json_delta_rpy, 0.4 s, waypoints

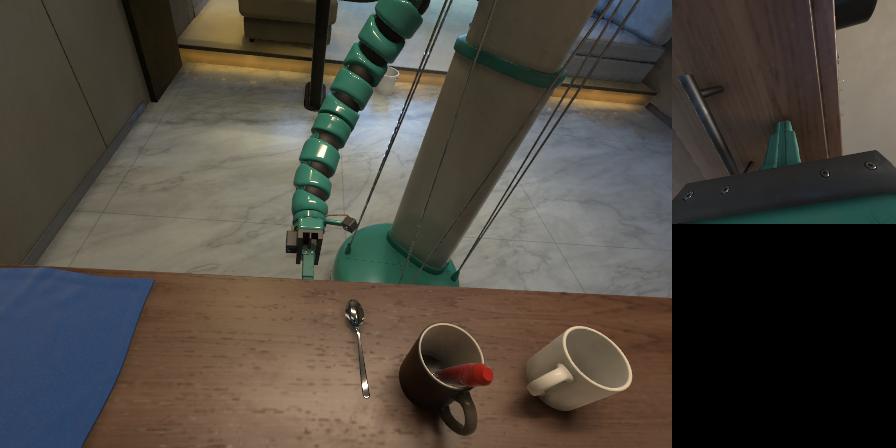R 626 56 164, 69 71 -17, 12 13 98, 0. Camera 877 277 704, -55 -40 -73, -69 72 12

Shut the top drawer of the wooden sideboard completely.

{"arm": {"position": {"x": 20.9, "y": 18.8, "z": 0.0}, "rotation": {"roll": 0.3, "pitch": 0.1, "yaw": -0.5}}}
